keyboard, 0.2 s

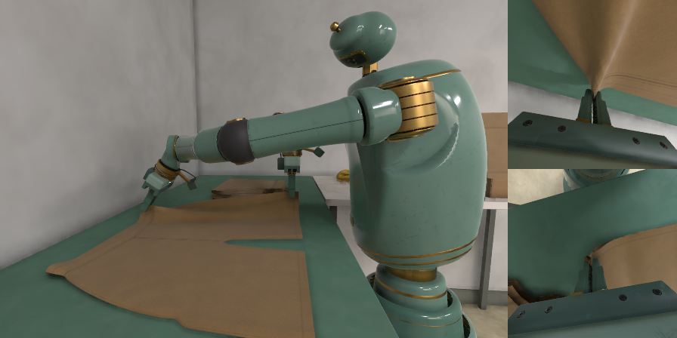R 119 190 883, 0 100 0, -12 0 -99, 4. L -325 213 824, -55 83 12, -11 7 -99, 5. Base. Camera 259, 0 12 99, 100 1 0

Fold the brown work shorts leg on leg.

R> a1 r17 s6 x4 L> r9 s5 i2 j1 x5
